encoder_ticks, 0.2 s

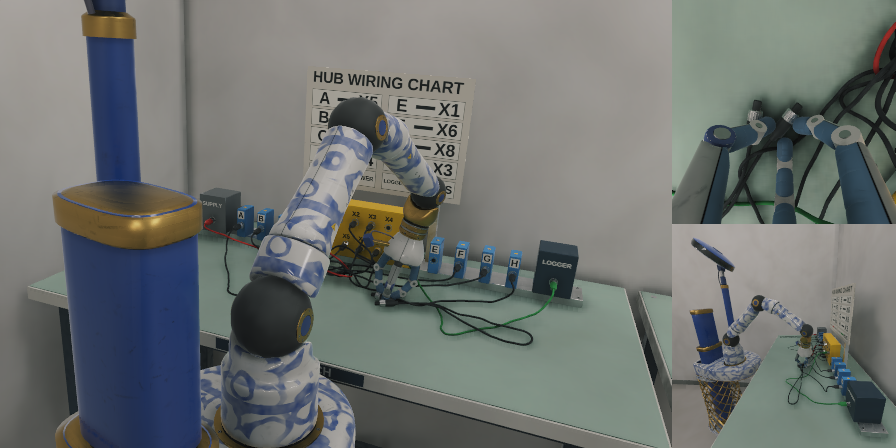R joints -8 40 -10 86 22 63 -27, 559 71 17, -11 23 -97, 96 27 -5, 20, tips 0 -19 147, 17 10 146, -12 8 146. Torso joints 473. Base. Camera -485 -437 545, 81 51 -31, 55 -83 6
1956,2505,1936,3024,2297,2765,1744,20,0,-19,147,17,10,146,-12,8,146,473,0,0,2048

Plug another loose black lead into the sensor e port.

1949,2527,1931,2996,2287,2794,1763,17,0,-21,147,14,8,147,-10,6,147,472,0,0,2048
